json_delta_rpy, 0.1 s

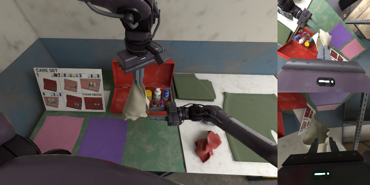R 427 45 213, -26 96 -9, -96 -26 0, 37. L 407 110 451, 0 0 -100, -76 65 0, 2. Base. Head 17 52. Camera 128 22 758, 59 18 -79, 30 -96 0

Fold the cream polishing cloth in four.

{"right": {"position": {"x": -1.7, "y": 6.9, "z": 0.1}}, "left": {"grip": 0.00}}
